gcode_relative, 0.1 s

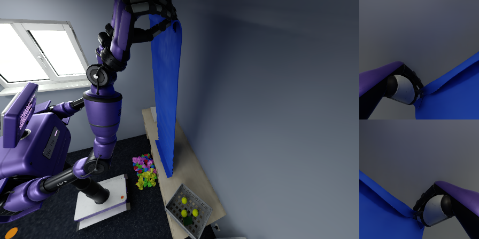R 946 -231 2399, 99 0 12, -12 0 99, 3, tips 27 73 217, 38 101 222, 7 103 220, -22 92 213, -48 95 191. L 947 249 2400, 99 0 12, 12 0 -99, 1, tips 27 -85 214, 37 -114 220, 7 -110 221, -22 -106 213, -48 -109 191. Camera 765 -797 2450, 31 64 -70, 93 -37 8

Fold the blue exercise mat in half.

T1 G91 G1 X0.0 Y0.0 Z0.0 A0.0 B0.0 C0.0 S0.0
T2 G91 G1 X0.0 Y0.0 Z0.0 A0.0 B0.0 C0.0 S0.0
